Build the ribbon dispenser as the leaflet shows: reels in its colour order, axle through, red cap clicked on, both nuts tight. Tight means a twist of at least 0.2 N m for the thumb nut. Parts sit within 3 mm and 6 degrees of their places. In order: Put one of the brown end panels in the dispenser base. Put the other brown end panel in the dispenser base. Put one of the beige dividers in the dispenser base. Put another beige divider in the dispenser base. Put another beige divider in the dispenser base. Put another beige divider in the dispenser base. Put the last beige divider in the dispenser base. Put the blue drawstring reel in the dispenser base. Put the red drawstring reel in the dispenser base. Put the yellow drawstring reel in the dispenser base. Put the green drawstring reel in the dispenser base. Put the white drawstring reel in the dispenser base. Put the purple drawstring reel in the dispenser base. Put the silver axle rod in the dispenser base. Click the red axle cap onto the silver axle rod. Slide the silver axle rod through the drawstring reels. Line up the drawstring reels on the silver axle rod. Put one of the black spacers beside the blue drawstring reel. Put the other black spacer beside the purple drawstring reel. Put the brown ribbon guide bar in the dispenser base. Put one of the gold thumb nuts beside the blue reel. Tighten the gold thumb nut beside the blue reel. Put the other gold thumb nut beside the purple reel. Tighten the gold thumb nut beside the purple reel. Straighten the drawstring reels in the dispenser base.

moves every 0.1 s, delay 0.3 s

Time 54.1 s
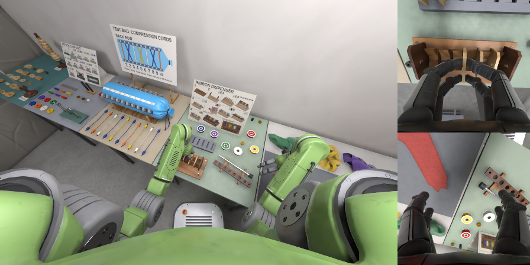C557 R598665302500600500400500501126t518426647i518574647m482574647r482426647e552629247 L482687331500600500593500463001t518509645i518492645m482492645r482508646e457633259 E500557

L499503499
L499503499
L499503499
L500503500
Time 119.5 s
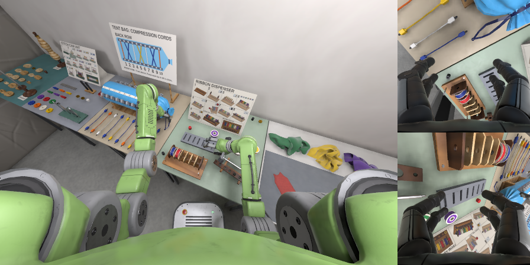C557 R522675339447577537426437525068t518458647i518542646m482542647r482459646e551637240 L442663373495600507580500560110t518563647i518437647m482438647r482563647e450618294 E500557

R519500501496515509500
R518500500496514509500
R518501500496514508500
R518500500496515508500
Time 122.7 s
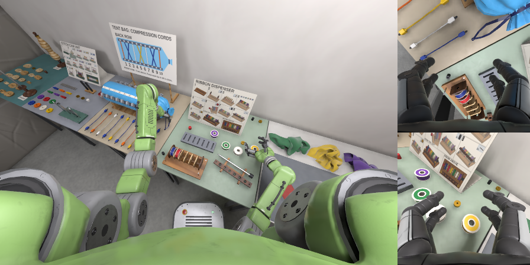C557 R586676345483545588593479529074t518455647i518545646m482544647r482455647e542635237 L442663373495600507580500560110t518563647i518437647m482438647r482563647e450618294 E500557

R513511500500510508500
R508520500500507505500m500500499
R504527500500504503500
R501530500t500501500i500499500m500499500r500501500
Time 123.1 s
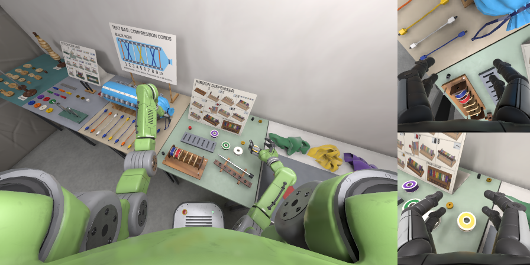C557 R594677346493542591599495510077t518453647i518546646m482546647r482454647e542636238 L442663373495600507580500560110t518563647i518437647m482438647r482563647e450618294 E500557

R500527499t500504500i500494500m500495500r500506500
R500522498t500501500i500499500m500499500r500501500
R500515498
R500509499t500499500
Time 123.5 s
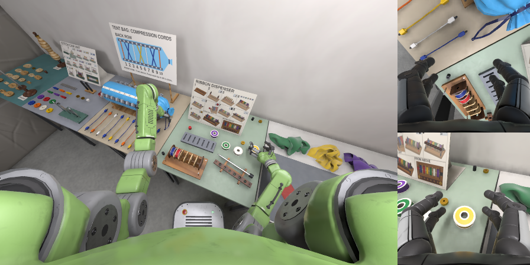C557 R596689347497542591600500503076t518454647i518546646m482546646r482454647e545638240 L442663373495600507580500560110t518563647i518437647m482438647r482563647e450618294 E500557

R499505499
hold
hold
hold
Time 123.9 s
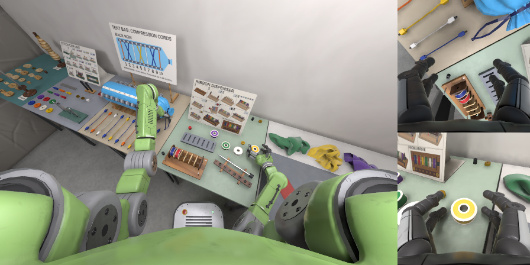C557 R596695347497542591600500503074t518455647i518545646m482545646r482455647e546639241 L442663373495600507580500560110t518563647i518437647m482438647r482563647e450618294 E500557

R500501499t500502500i500497500m500497500r500503500
R501503499t500507500i500490500m500490500r500509500
R501504499t500501500i500498500m500497500r500502500
R500503499t500509499i500487499m500487499r500513499
R499502499t500499500i500503500m500503500r500498500
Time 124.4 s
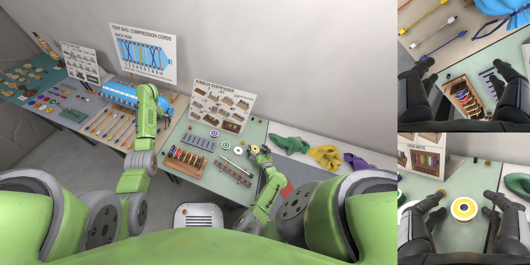C557 R596696347497542591600500503074t518455647i518545646m482545646r482455647e546639241 L442663373495600507580500560110t518563647i518437647m482438647r482563647e450618294 E500557

hold
hold
Rt500501500i500499500m500499500r500501500
Rt500506499i500490499m500491499r500509499
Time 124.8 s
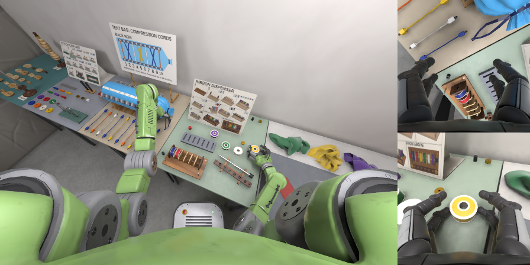C557 R596698347497542591600500503060t518461646i518537646m482537646r482463647e546640241 L442663373495600507580500560110t518563647i518437647m482438647r482563647e450618294 E500557

Rt500502500i500498500m500498500r500502500
Rt500505499i500493499m500493499r500507499
Rt500502501i500498501m500498501r500502501
Rt500503500i500496500m500496500r500504500
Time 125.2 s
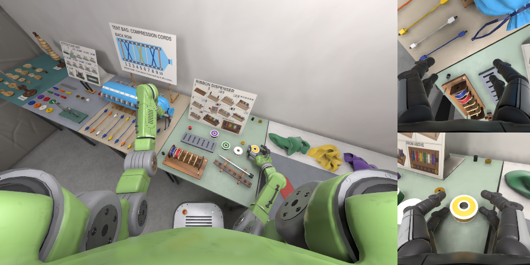C557 R596698347497542591600500503062t518460647i518538646m482538646r482462647e546640241 L442663373495600507580500560110t518563647i518437647m482438647r482563647e450618294 E500557

Rt500509499i500486498m500486498r500515497
Rt500517496i500476494m500475494r500526493
Rt500514496i500480494m500476494r500524493
Rt500494501i500511502m500499500r500500501
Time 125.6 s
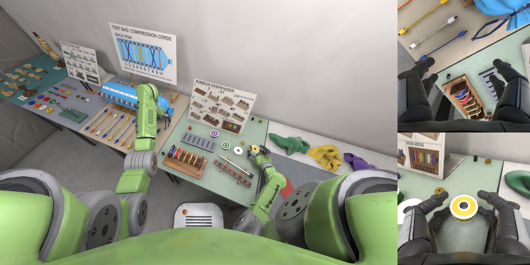C557 R596698347497542591600500503052t518465647i518533646m482535646r482465647e546640241 L442663373495600507580500560110t518563647i518437647m482438647r482563647e450618294 E500557

Rt500488503
hold
hold
Rm500498500r500502499
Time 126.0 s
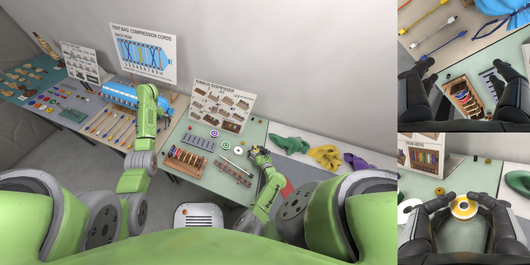C557 R596698347497542591600500503022t518477643i518515642m482534646r482467646e546640241 L442663373495600507580500560110t518563647i518437647m482438647r482563647e450618294 E500557

hold
Rr500503499
R499500499m500497500
hold
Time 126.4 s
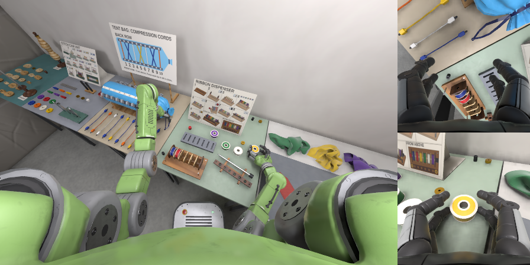C557 R596698347497542591600500503050t518467646i518533646m482535647r482465647e546640241 L442663373495600507580500560110t518563647i518437647m482438647r482563647e450618294 E500557

hold
Rm500496500r500503499
Rr500504500
R500498500
R500495500m500496500r500504500
